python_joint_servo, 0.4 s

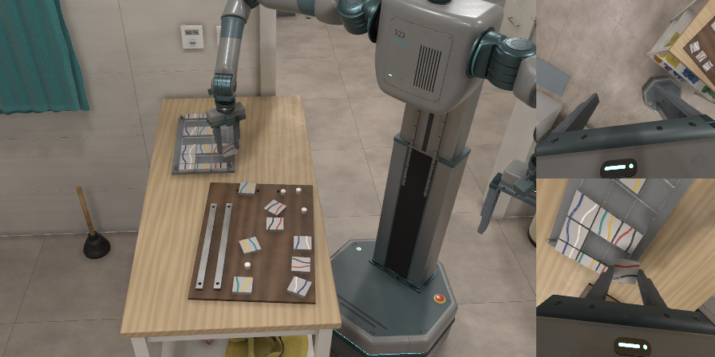R joints 56 86 -99 112 -112 51 -36, 350 -546 74, 0 0 -100, -94 35 0, 54. L joints 86 67 -61 100 93 -115 33, 539 487 477, 0 0 -100, 0 -100 0, 128. Torso joints 894. Base. Camera 1397 626 1262, -56 -52 -65, -68 73 0
right.servo_j([0.971, 1.508, -1.725, 1.962, -1.951, 0.899, -0.625])
right.gripper.move(0.054)
left.servo_j([1.500, 1.175, -1.061, 1.740, 1.622, -2.012, 0.569])
left.gripper.move(0.128)
torso.move(0.894)
base.move(0.000, 0.000, 0.000)

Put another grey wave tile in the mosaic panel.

right.servo_j([0.899, 1.650, -1.749, 1.843, -1.800, 0.746, -1.600])
right.gripper.move(0.046)
left.servo_j([1.500, 1.175, -1.062, 1.739, 1.621, -2.012, 0.569])
